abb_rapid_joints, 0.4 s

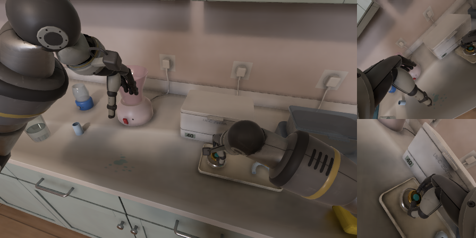R joints 78 28 -75 106 -145 76 -125, 610 5 25, 0 0 -100, 94 34 0, 14, tips 14 20 91, 14 57 92, 5 37 54, -8 35 48, -18 35 43. L joints 68 50 -18 134 60 -115 48, 520 237 245, 0 0 -100, -100 0 0, 81, tips 13 10 103, 18 -89 104, 3 -90 105, -11 -90 102, -24 -88 86. Torso joints 205. Camera 234 24 455, 76 22 -62, 28 -96 0
T_ROB_R: MoveAbsJ [77.7,27.9,-74.7,106.5,-144.9,75.6,-124.5], vmax, fine, tool0;
T_ROB_R: g_MoveTo 14.5;
T_ROB_R: Set_thumb [14.4,19.6,91.2];
T_ROB_R: Set_index [14.4,56.6,92.3];
T_ROB_R: Set_middle [5.1,36.9,54.5];
T_ROB_R: Set_ring [-8.1,35.4,48.0];
T_ROB_R: Set_little [-17.8,34.9,43.4];
T_ROB_L: MoveAbsJ [68.1,50.4,-18.3,133.9,60.0,-115.0,48.5], vmax, fine, tool0;
T_ROB_L: g_MoveTo 80.6;
T_ROB_L: Set_thumb [12.6,10.3,103.3];
T_ROB_L: Set_index [17.7,-89.0,104.3];
T_ROB_L: Set_middle [3.4,-89.5,105.3];
T_ROB_L: Set_ring [-10.6,-90.1,102.1];
T_ROB_L: Set_little [-23.6,-87.9,85.7];
Set_torso [205.1];

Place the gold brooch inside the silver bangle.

T_ROB_R: MoveAbsJ [77.1,27.8,-75.2,105.9,-145.8,74.6,-124.5], vmax, fine, tool0;
T_ROB_R: g_MoveTo 0.3;
T_ROB_R: Set_thumb [14.1,23.6,89.5];
T_ROB_R: Set_index [15.4,50.1,89.9];
T_ROB_R: Set_middle [5.1,36.9,54.4];
T_ROB_R: Set_ring [-8.2,34.6,48.6];
T_ROB_R: Set_little [-17.5,34.9,43.4];
